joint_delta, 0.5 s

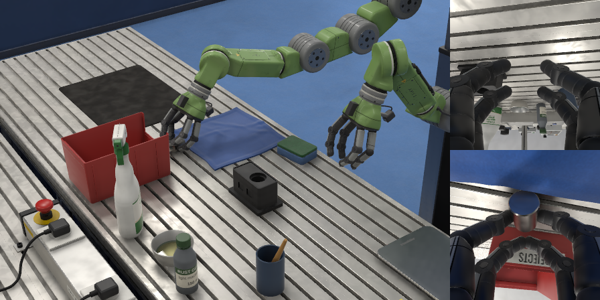R joints 5 59 12 34 163 79 49, 856 -247 29, 62 3 -78, -18 98 -11, 22, tips 18 -18 146, 18 20 145, -18 5 145, -18 -5 145. L joints 4 23 64 52 123 151 19, 653 219 142, 43 -6 -90, 14 99 0, 33, tips 18 25 147, 18 -24 146, -18 -24 146, -18 24 146. Torso joints 602. Camera 1649 1285 1055, -45 -72 -52, -83 55 -3

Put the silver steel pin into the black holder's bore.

R483357647629420671481485t500523489i500467484m500470480r500530479 L500499502500499501499501t500500499i500500500m500500500r500500500
